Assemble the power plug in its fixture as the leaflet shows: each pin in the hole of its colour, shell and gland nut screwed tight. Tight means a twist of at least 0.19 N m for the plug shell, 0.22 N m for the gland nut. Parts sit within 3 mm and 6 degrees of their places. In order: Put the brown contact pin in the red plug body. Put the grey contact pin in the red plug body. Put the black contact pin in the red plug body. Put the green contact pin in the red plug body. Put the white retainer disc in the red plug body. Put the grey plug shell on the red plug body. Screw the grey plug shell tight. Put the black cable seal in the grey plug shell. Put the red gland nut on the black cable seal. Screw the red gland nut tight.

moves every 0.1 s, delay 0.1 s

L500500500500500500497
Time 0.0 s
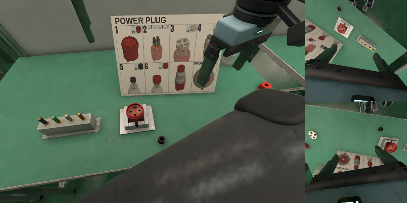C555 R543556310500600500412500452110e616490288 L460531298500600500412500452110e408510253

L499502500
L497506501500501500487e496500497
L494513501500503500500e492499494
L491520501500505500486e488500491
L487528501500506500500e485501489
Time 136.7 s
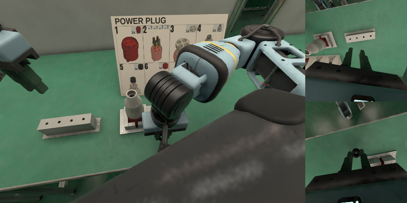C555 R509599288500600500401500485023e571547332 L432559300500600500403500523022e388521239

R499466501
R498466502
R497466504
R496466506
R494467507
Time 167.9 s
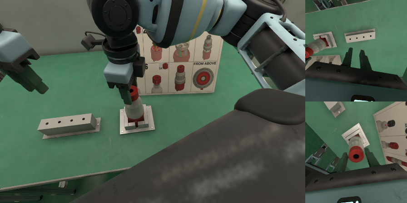C555 R486574309500600500511500599052e557534333 L432559300500600500403500523022e388520239

hold
R500500500500500500497
hold
hold
R500500500500501500497
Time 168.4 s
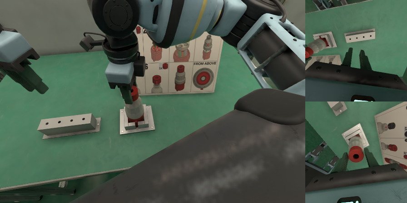C555 R486574309500600500510500599049e557534333 L432559300500600500403500523022e388520239

hold
R500500500500500500497
hold
R500500500500500500497
hold
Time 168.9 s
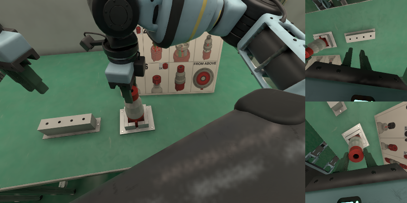C555 R486574309500600500511500599041e557534333 L432559300500600500403500523022e388520239

R500500500500500500497
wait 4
R500501500500503500500
R500502500500509500500
R500502500500516500500
R500502500499524500500
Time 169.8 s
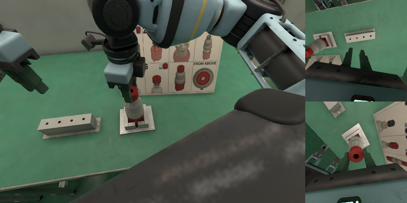C555 R486574309500600500528500596040e557534333 L432559300500600500403500523022e388520239

R500502500499529500500
R500502500500531500500
R500502500500531500500
R500502500500531500500
R500502500500531500500
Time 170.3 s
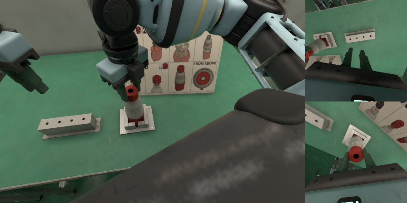C555 R486574309500600500571500570040e557533333 L432559300500600500403500523022e388520239

R500501500500531500500
R500501500500531500500
R500502500500530500500
R500502500500530500500
R500501500500531500500
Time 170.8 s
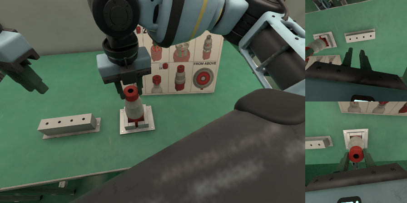C555 R486574309500600500598500521040e558532333 L432559300500600500403500523022e388520239

R500501500500531500500
R500501500500531500500
R500502500500531500500
R500502500500531500500
R500501500500530500500
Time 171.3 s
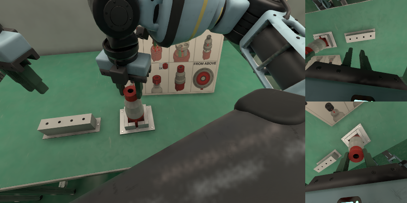C555 R485574308500600500591500459040e558532333 L432559300500600500403500523022e388520239

R500501500500530500500
R500502500500530500500
R500502500500531500500
R500501500500530500500
R500501500500530500500
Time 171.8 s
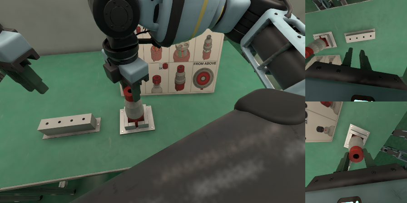C555 R485574308500600500555500417040e558531332 L432559300500600500403500523022e388520239

R500502500500530500500
R500501500500531500500
R500501500500531500500
R499501500500530500500
R499502500500530500500
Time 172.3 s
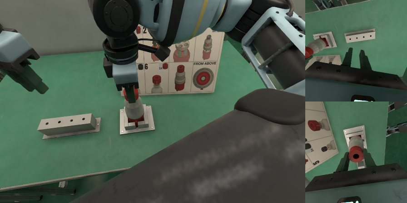C555 R485574308500600500507500400040e558530332 L432559300500600500403500523022e388520239

R500501500500530500500
R500501501500530500500
R500502501500530500500
R500502500500531500500
R500501500500531500500
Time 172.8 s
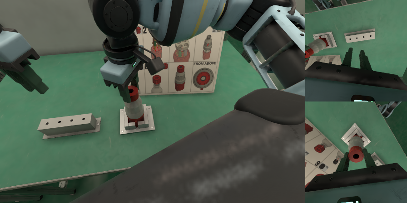C555 R485574309500600500447500415040e558529332 L432559300500600500403500523022e388520239

R499501500500530500500
R499501500500530500500
R500502500500531500500
R500501501500530500500
R500501501500530500500
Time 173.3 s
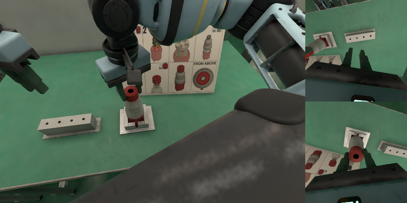C555 R485574309500600500412500452040e558528332 L432559300500600500403500523022e388520239

R500501500500530500500
R500502500500530500500
R500501500500531500500
R500501500500531500500
R500502500500530500500
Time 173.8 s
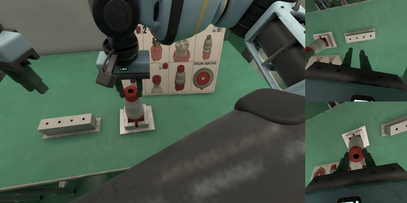C555 R485574309500600500401500512040e559527332 L432559300500600500403500523022e388520239

R500501500500530500500
R500501500500530500500
R500501500500528500500
R500502500500522500500
R500502500500514500500
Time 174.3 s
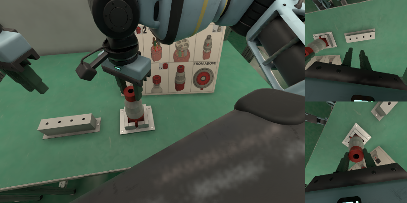C555 R485574309500600500418500557040e559526332 L432559300500600500403500523022e388520239

R500502500500506500500
hold
hold
R500500500500500500500
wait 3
R500500500500500500512
hold
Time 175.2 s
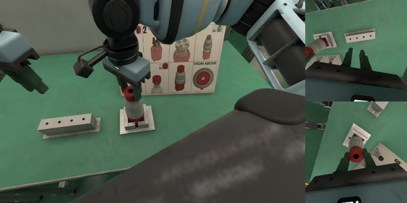C555 R485574309500600500420500560046e559526332 L432559300500600500403500523022e388520239

hold
hold
R500500500500496500500
R500501500500487500500
R499501500500476500500
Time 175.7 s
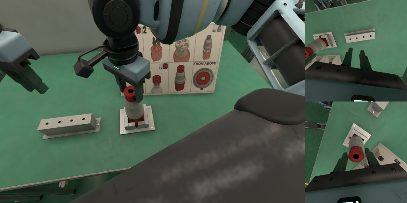C555 R485574309500600500417500556052e559526332 L432559300500600500403500523022e388520239

R500501501500463500500
R500500501500454500500
R500500500500451500500e500505501
R500500500500450500500
R500500500500449500500
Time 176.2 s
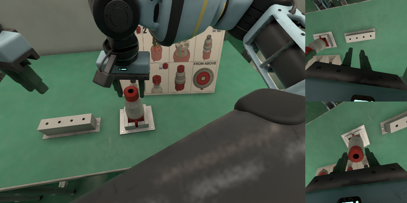C555 R485574309500600500401500483052e558529332 L432559300500600500403500523022e388520239

R500500500500450500500e498504500
R500500500500450499500
R500499500500450500500
R499500500500450500500
R500500500501450500500e498502500
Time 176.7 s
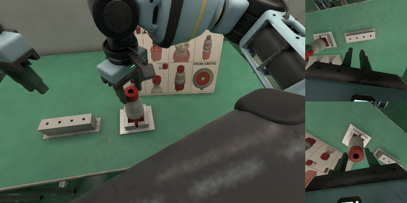C555 R485574309500600500455500411052e558533333 L432560300500600500403500523022e388520239

R500500500500450500500
R500499500500450500500
R500500500500450500500
R500501500500450500500
R500500500500450500500e500501500
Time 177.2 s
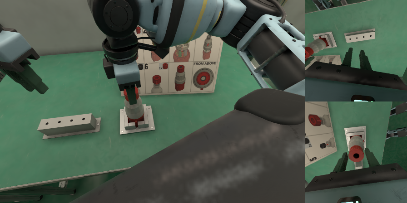C555 R485574308500600500545500411052e557536333 L432559300500600500403500523022e388520239

R500499500500450500500
R500500500500450500500e503494500
R500501500500450500500e503493500
R500499500500450500500
R500500500500450500500
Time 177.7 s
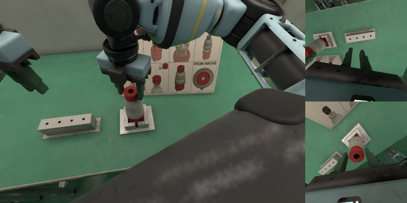C555 R486574309500600500599500484052e557534333 L432559300500600500403500523022e388520239

R500500500500450500500e499502500
R500500500500450500500
R500500500500451501500
R500500500500450500500e502495500
R500500500500450500500e501489499
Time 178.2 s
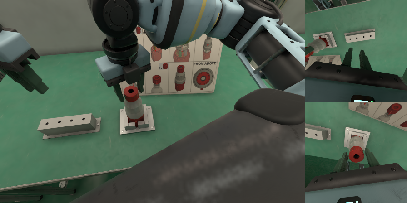C555 R486574309500600499565500576052e557535333 L432559300500600500403500523022e388520239

R500499500500453500500
R501500500500462500500
R500501500500474500500
R500500500500487500500
hold
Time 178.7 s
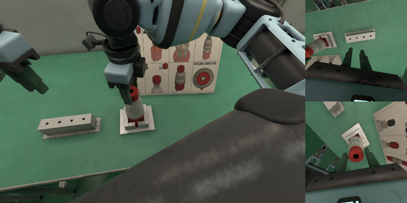C555 R486574309500600500512500599052e557535333 L432559300500600500403500523022e388520239

hold
R500500500500500500497
hold
R500500500500500500497
hold
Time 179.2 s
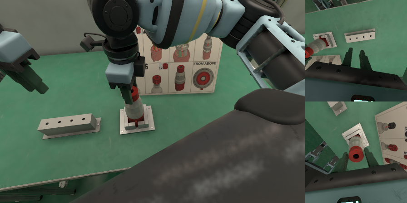C555 R486574309500600500510500599046e557535333 L432559300500600500403500523022e388520239

R500500500500501500497
hold
R500500500500500500497
hold
R500500500500500500497
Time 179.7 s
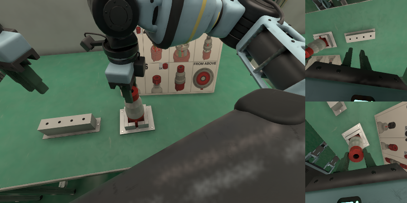C555 R486574309500600500511500599040e557535333 L432559300500600500403500523022e388520239

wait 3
R500500500500502500500
R500501500500507500500
R500502500500514500500
R500502500500523500500
R500502500500528500500
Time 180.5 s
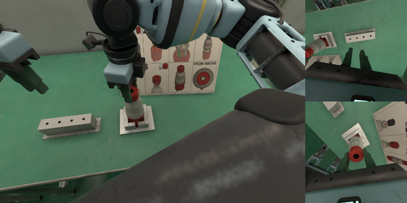C555 R486574309500600500531500595040e557535333 L432559300500600500403500523022e388520239

R500502500500530500500
R500502500500531500500
R500502500500531500500
R500502500500531500500
R500502500500531500500
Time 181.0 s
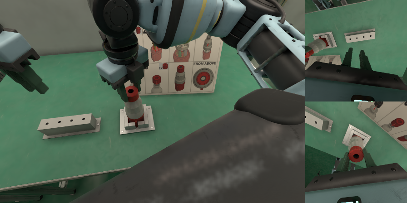C555 R486574309500600500573500568040e557534333 L432559300500600500403500523022e388520239

R500502500500531500500
R500502500500531500500
R500501500500531500500
R500502500500531500500
R500502500500531500500
